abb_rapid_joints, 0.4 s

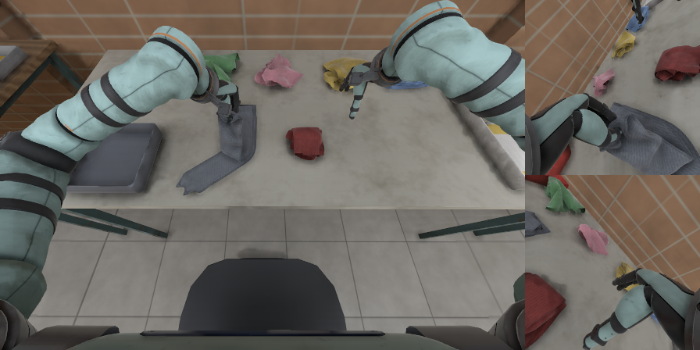R joints 73 68 -43 114 89 -101 89, 570 -219 131, 0 0 -100, 100 0 0, 81, tips 13 -10 103, 18 89 104, 3 90 105. L joints 73 48 -43 115 86 -105 80, 537 80 111, -1 0 -100, -91 41 1, 0, tips 12 -36 102, 18 -49 104, 3 -48 104. Torso joints 156. Base. Head 0 49. Camera 194 -1 446, 46 0 -89, 0 -100 0
T_ROB_R: MoveAbsJ [72.6,68.1,-42.8,114.2,89.2,-100.7,89.3], vmax, fine, tool0;
T_ROB_R: g_MoveTo 80.6;
T_ROB_R: Set_thumb [13.3,-10.2,103.3];
T_ROB_R: Set_index [18.0,89.0,104.3];
T_ROB_R: Set_middle [2.9,89.7,105.2];
T_ROB_L: MoveAbsJ [73.5,48.0,-42.6,115.2,86.4,-104.6,80.0], vmax, fine, tool0;
T_ROB_L: g_MoveTo 0.0;
T_ROB_L: Set_thumb [12.5,-35.8,102.3];
T_ROB_L: Set_index [17.5,-48.6,104.2];
T_ROB_L: Set_middle [3.4,-47.9,104.0];
Set_torso [155.5];
Set_base [0.0,0.0,0.0];
Set_head [0.0,48.7];

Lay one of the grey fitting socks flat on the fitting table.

T_ROB_R: MoveAbsJ [72.6,68.2,-42.7,114.3,89.3,-100.7,89.3], vmax, fine, tool0;
T_ROB_R: Set_thumb [13.3,-10.7,103.7];
T_ROB_R: Set_index [17.9,89.2,104.4];
T_ROB_R: Set_middle [3.0,90.0,105.2];
T_ROB_L: MoveAbsJ [73.0,41.4,-46.8,105.6,75.6,-103.2,84.6], vmax, fine, tool0;
T_ROB_L: Set_thumb [14.0,-45.5,98.3];
T_ROB_L: Set_index [16.8,-41.4,101.7];
T_ROB_L: Set_middle [3.5,-45.9,103.0];
Set_base [0.0,0.2,0.0];
